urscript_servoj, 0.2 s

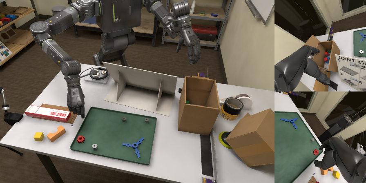R joints 75 66 -85 83 60 -49 42, 561 -458 146, 0 0 -100, 97 -24 0, 26, tips 15 18 124, 15 75 125, 7 44 74, -10 41 66, -21 39 59. L joints 72 4 -30 76 19 -103 29, 621 83 351, 0 0 -100, -100 0 0, 96, tips 15 12 123, 21 -106 124, 4 -106 125, -13 -107 122, -28 -104 102. Torso joints 304. Base. Camera 1244 -533 871, -64 36 -67, 47 88 2
servoj([1.3151, 1.1501, -1.4843, 1.4447, 1.0543, -0.8536, 0.7327]) # right
rq_move(186) # right
set_thumb([0.015, 0.018, 0.124]) # right
set_index([0.015, 0.075, 0.125]) # right
set_middle([0.007, 0.044, 0.074]) # right
set_ring([-0.010, 0.041, 0.066]) # right
set_little([-0.021, 0.039, 0.059]) # right
servoj([1.2527, 0.0730, -0.5212, 1.3268, 0.3401, -1.7983, 0.4993]) # left
rq_move(0) # left
set_thumb([0.015, 0.012, 0.123]) # left
set_index([0.021, -0.106, 0.124]) # left
set_middle([0.004, -0.106, 0.125]) # left
set_ring([-0.013, -0.107, 0.122]) # left
set_little([-0.028, -0.104, 0.102]) # left
set_torso([0.304])
set_base([0.000, 0.000, 0.0000])

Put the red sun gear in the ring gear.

servoj([1.2731, 1.0446, -1.4827, 1.2119, 1.0862, -0.7742, 0.6769]) # right
rq_move(201) # right
set_thumb([0.015, 0.022, 0.124]) # right
set_index([0.015, 0.071, 0.125]) # right
servoj([1.2532, 0.0727, -0.5211, 1.3252, 0.3402, -1.7973, 0.4989]) # left
